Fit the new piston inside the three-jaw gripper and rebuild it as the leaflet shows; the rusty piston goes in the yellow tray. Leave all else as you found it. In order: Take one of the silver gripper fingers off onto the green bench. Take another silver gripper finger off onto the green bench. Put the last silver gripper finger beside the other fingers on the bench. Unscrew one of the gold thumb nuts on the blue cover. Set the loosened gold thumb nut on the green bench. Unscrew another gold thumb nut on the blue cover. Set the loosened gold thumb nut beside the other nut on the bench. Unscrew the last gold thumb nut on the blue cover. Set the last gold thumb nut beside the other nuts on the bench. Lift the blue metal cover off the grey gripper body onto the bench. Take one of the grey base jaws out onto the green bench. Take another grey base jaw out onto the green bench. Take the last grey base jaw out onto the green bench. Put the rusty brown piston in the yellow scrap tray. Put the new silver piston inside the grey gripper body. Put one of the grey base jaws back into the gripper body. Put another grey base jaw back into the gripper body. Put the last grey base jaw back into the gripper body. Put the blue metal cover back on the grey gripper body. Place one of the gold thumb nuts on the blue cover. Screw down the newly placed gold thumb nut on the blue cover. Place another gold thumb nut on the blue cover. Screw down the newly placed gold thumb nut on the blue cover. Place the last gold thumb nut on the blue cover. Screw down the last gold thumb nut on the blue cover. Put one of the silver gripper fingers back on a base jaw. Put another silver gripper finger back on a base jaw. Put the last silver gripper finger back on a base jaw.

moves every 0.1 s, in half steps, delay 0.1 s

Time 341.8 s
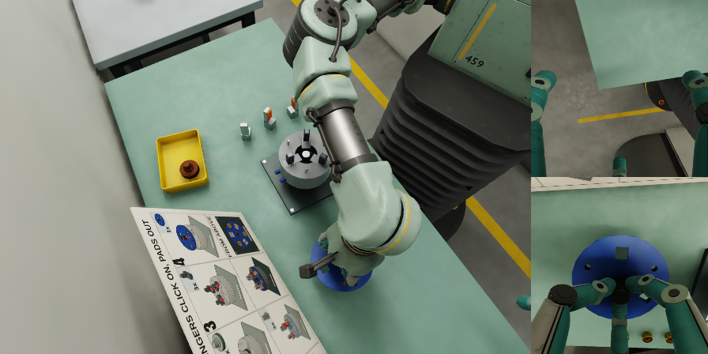C565 R529649280500600499502501600013t500487645i514508646m487507646e516583350 L599619241500600500427500568142t500582647i571459647m429459647e668570252

R468420625i464479469
R469426627500502500500
R468430631
R467436633
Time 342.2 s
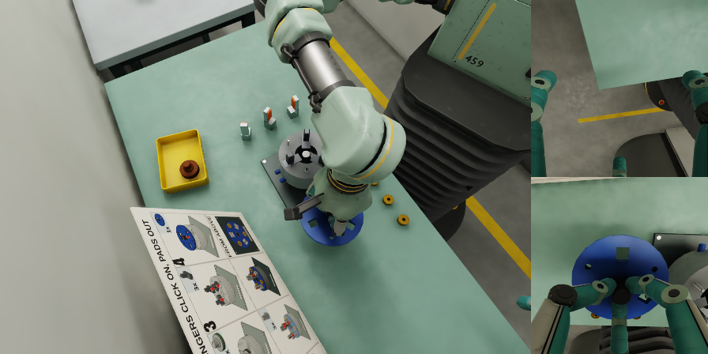C565 R524637298500600500503500600013t500487645i514508646m487507645e506573367 L599619241500600500427500568142t500582647i571459647m429459647e668570252

R466442635
R466456635
R466476630503502499500
R474504603
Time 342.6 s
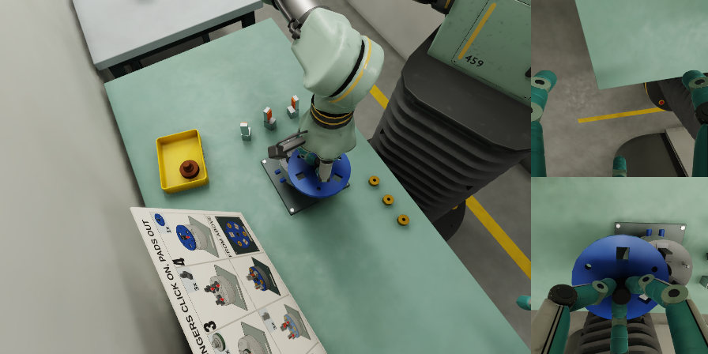C565 R518628322500600499503501600013t500487645i514508646m488507645e497567392 L599619242500600500427500568142t500582647i571459647m429459647e668570252

R483526568
R493528536
hold
Rt500527482i464478468m535483470
